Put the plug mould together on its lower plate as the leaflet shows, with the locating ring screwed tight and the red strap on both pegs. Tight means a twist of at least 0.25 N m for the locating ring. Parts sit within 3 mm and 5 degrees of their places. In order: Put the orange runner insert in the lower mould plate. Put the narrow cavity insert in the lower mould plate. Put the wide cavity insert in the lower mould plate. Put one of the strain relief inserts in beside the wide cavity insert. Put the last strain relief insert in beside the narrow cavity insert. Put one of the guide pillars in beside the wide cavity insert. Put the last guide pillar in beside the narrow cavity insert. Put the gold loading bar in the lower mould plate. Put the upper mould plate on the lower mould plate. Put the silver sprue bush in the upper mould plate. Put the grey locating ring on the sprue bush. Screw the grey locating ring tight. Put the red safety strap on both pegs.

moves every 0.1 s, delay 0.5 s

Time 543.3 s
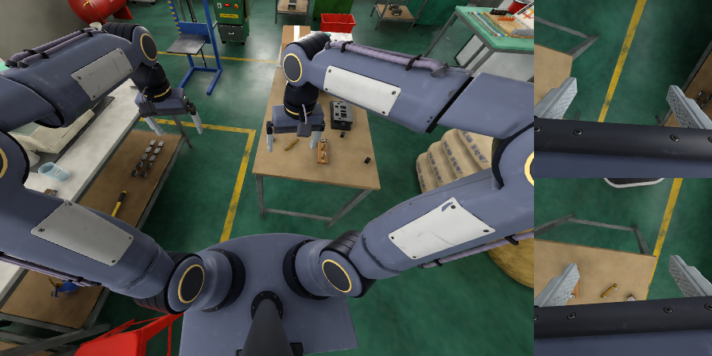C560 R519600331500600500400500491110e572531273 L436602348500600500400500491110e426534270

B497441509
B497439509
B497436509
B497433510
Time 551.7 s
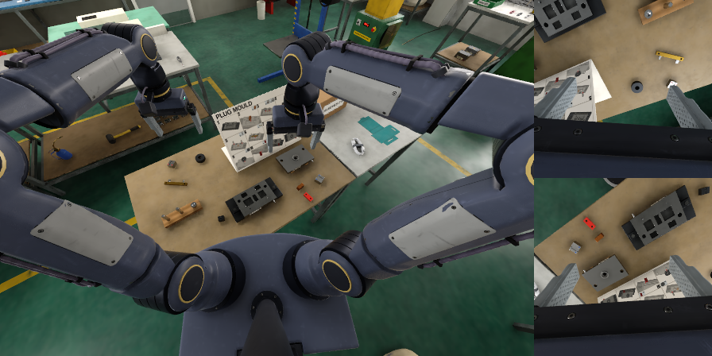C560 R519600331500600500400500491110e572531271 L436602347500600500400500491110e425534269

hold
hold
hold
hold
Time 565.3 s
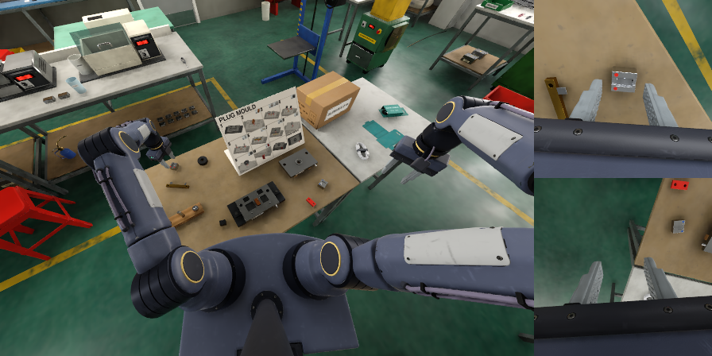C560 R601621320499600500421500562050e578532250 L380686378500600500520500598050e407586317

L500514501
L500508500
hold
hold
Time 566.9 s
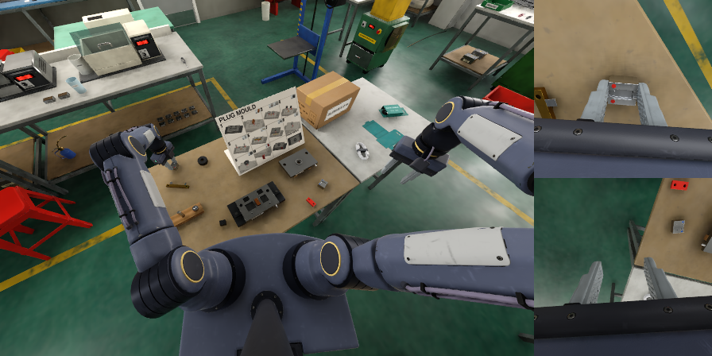C560 R601621320499600500421499562050e578532250 L379694378500600500520500598034e407592319

L520457490500496500500
L537471484500494500500
L547486480499492500500
L550494478499491500500
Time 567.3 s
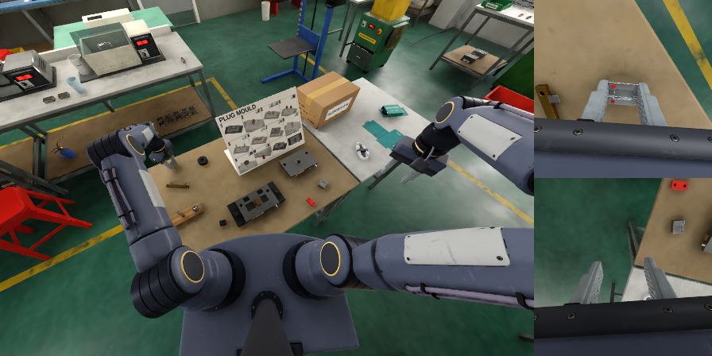C560 R601621320499600500421500562050e579532250 L380684378500600500520500598034e408585317

L550497477500491500500
R500499499 L551498476500490500500e527476493
L551497476500490499500e529479494
L552497477500491499500
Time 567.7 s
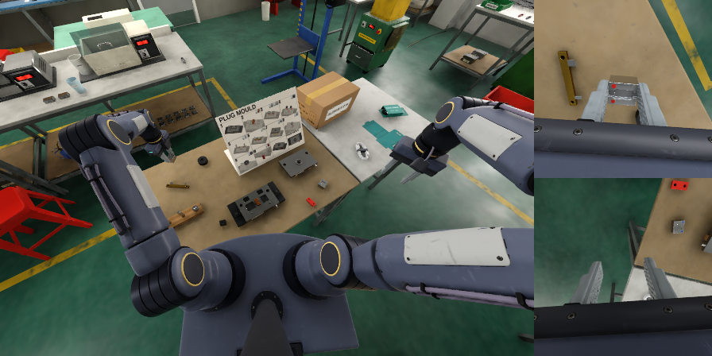C560 R601621320499600500421500562050e578532251 L391672374500600500513500599034e415568311

L553497477500491500500
L551498477499491500500
L552498477499491499500
L550499478500491500500
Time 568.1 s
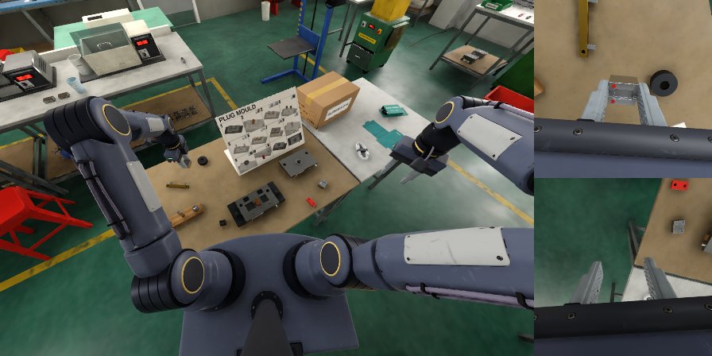C560 R601620320499600500421500562050e578532250 L416671363500600500496500600034e426556308

L550500478500491500500
L551500478500491500500
L549500479500491499500
L550500479500491499500e537496492
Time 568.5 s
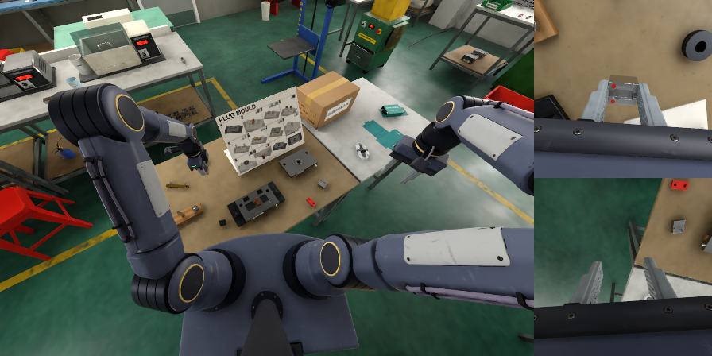C560 R601620320499600500421500562050e578532251 L436670354500600500484500599034e439549305

L550500479500491500500
L551500478500491500500
L550500478500491499500
L548501479499491499500
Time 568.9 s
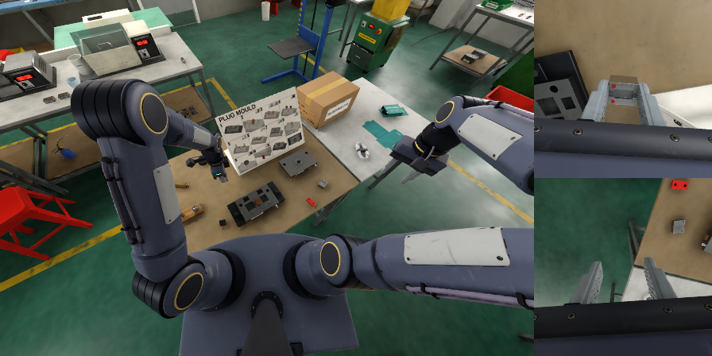C560 R601620320499600500421500562050e578532251 L461670344500600500469500595034e453546302

L541508481499492500500
L529519487500495500500
L516524492500497499500
L505522497
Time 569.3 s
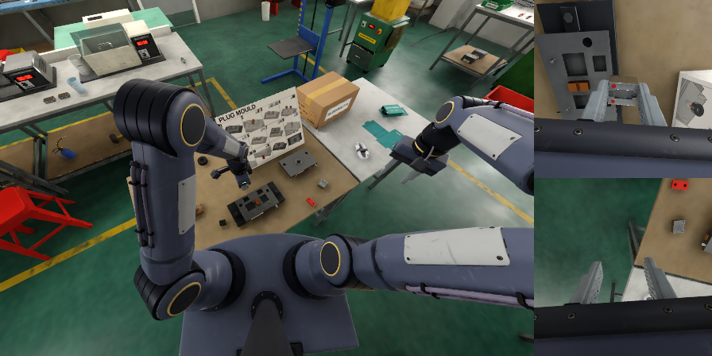C560 R600621320499600500421499562050e578532251 L484671335500600500456499590034e470545297

L500514499
L499505499
hold
hold
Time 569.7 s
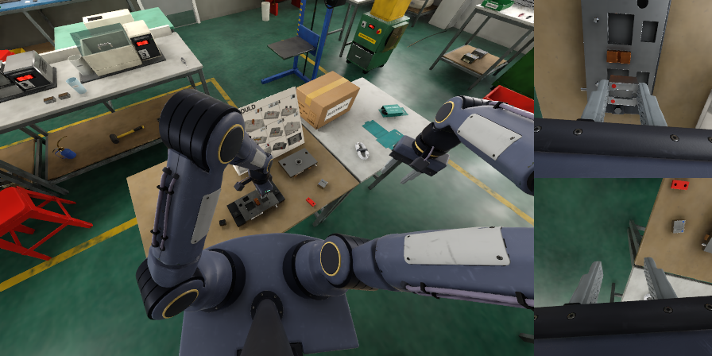C560 R600621320499600500421499562050e578532251 L497677330499600500448500586034e482550297

hold
hold
hold
L498499499
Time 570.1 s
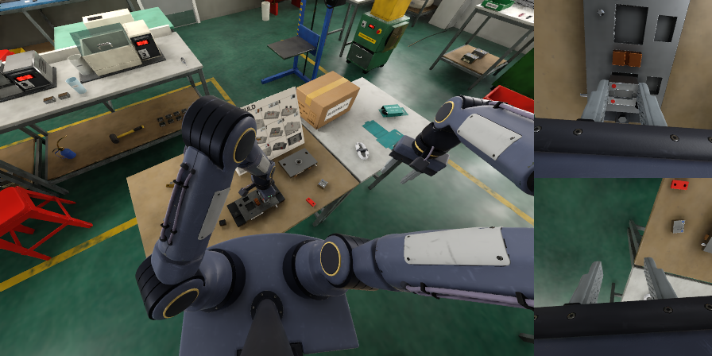C560 R600621320499600500421499562050e578532251 L498682329500600499447501585034e483553299

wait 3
L499501499
L499503499501500501500
L499504499
L499503499
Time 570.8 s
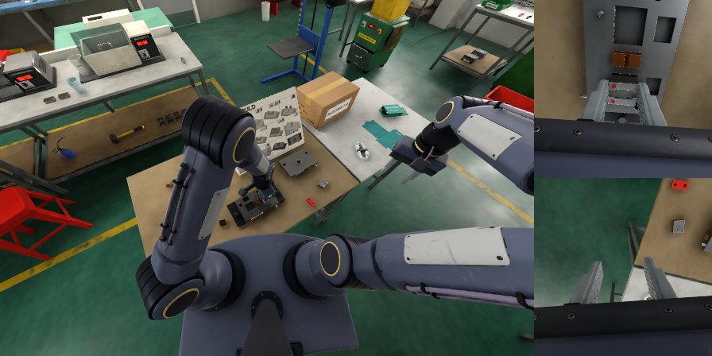C560 R600621320499600500421499562050e578532251 L497682329500600499448501585034e483553299

L499503500
L498505500
L498508499
L498508499
hold
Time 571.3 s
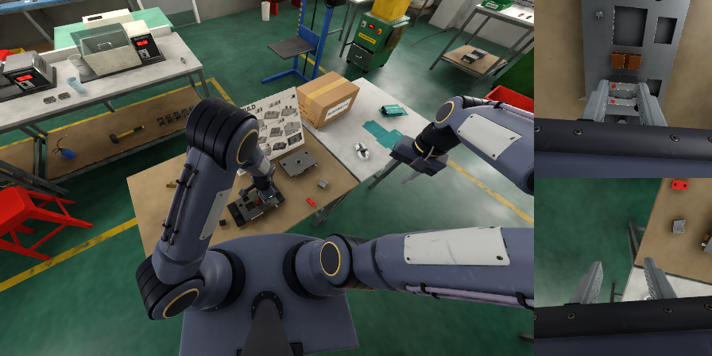C560 R600621320499600500421499562050e578532251 L497684329499600500448499585034e485554299

L498502499
hold
hold
L498502498500500500515
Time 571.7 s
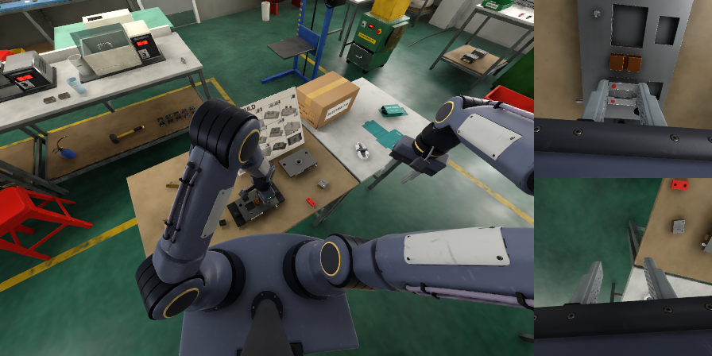C560 R600621320499600500421499562050e578532251 L497687329499600500448499585034e485556302

L498502498500500500512
hold
hold
hold
hold
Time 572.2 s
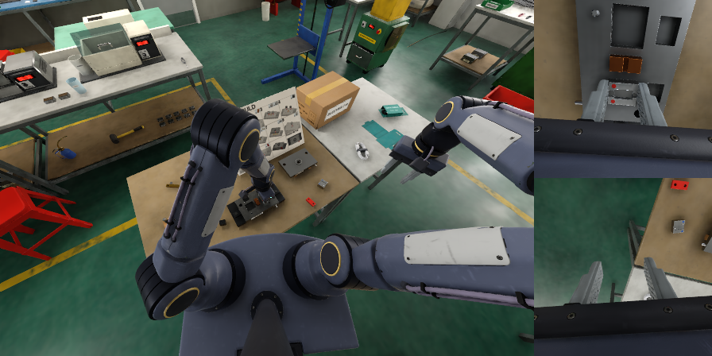C560 R600621320499600500421499562050e578532251 L497687330500600500448500585034e484556302

R496505502 L499492499
R491515507 L499478500
R485525512 L492466498500498500500e490476478
R481534515 L478461493500494500500e481471473
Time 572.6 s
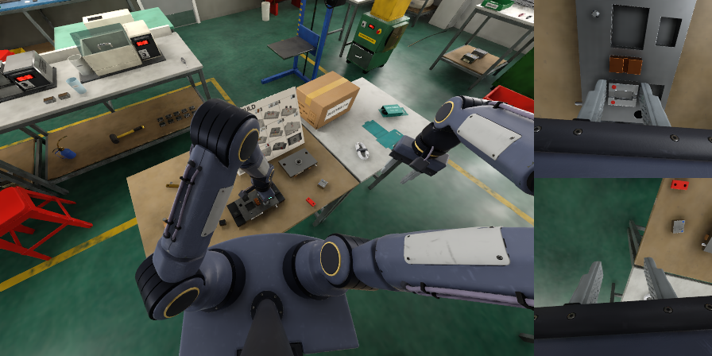C560 R600621320499600500421499562050e578532251 L497687329500600500448500585046e485556302

R479539518 L465463489500491500500e472470474
R478540520 L457470488500488500500e469475478
R478541520 L453475487500487500500e468478479
R479540520 L452477485500487501500e468481478
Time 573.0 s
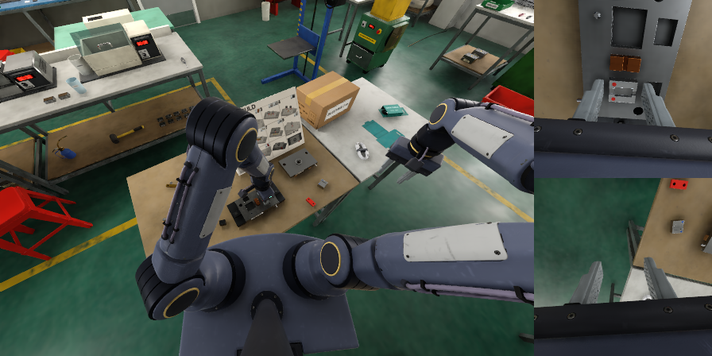C560 R597627323499600500421500562050e578532256 L496679329500600500447500585046e482550297

R479538520 L453477485500487501500e469483476
R477540521 L452476486500486500500
R477539521 L452476487500486500500
R478538521 L450476488499487501500
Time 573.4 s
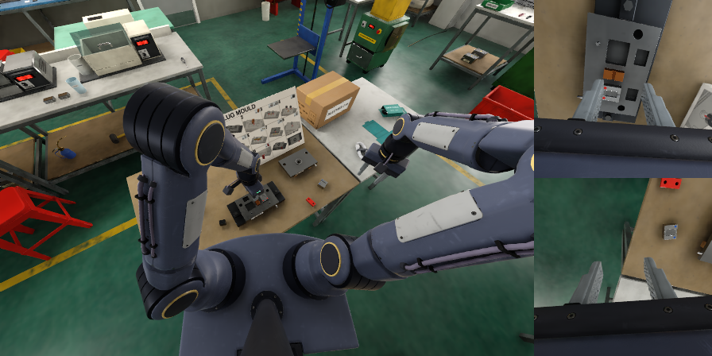C560 R588645332499600499421500562050e579534275 L478665324500600500433500574046e468538286

R478538520 L449476487499487501500
R479538519 L449476487500486501500
R484535515 L450476487500486501500
R491531509 L450475486500487501500
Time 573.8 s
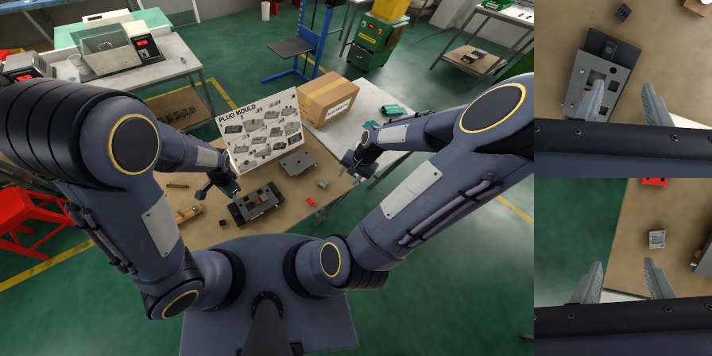C560 R579663342499600499421500562050e576541296 L458654318501600500419500559046e453531274

R497520503 L452475486500487501500
R499507500 L453476487500487501500
L451475487500486501500e442529457
L450475487500486501500e459527462
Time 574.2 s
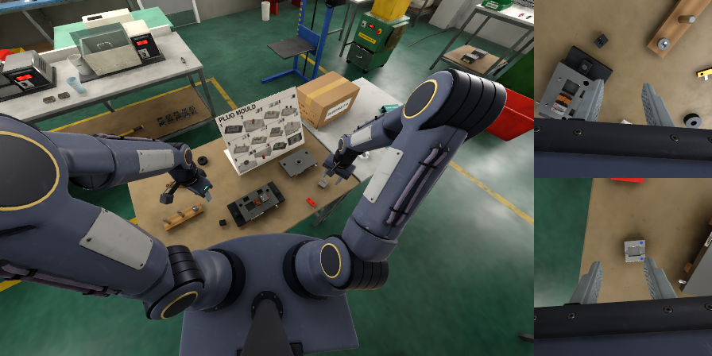C560 R571678349499600500421500562050e572552314 L439645314501600500410501543046e436529258

L450475488500486501500e478519470
L450474488499486501500e489513477
L456477488499488501500
L464481489500490501500
